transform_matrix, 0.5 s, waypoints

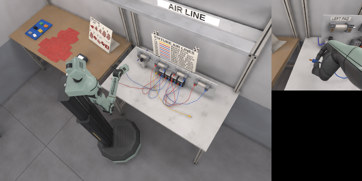R 219 523 120, -32 46 -83, 82 58 0, 0, tips 23 41 128, 25 67 130, 8 54 76, -13 52 67. Base. Camera 609 -826 1925, -12 50 -86, 99 -2 -15
matrix: -0.480 0.816 -0.321 0.219 0.676 0.578 0.458 0.523 0.559 0.003 -0.829 0.120; gripper: 0.000; thumb: 0.023 0.041 0.128; index: 0.025 0.067 0.130; middle: 0.008 0.054 0.076; ring: -0.013 0.052 0.067
base: 0.000 0.000 0.000

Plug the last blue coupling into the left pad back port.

matrix: -0.220 0.964 -0.149 0.273 0.795 0.266 0.545 0.503 0.565 0.001 -0.825 0.168; thumb: 0.025 0.053 0.123; index: 0.027 0.056 0.125
